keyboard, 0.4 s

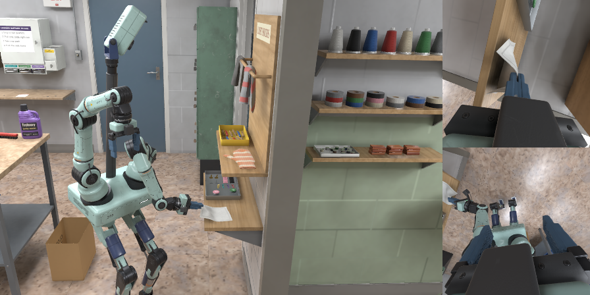R -367 530 1304, 0 100 0, -67 0 -74, 94. L -83 949 1600, 87 29 40, 27 -96 12, 2. Camera 1712, 1 36 93, 100 -3 0

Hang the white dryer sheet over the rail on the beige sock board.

L> a17 r98 s24 k3 e7 j17 x2
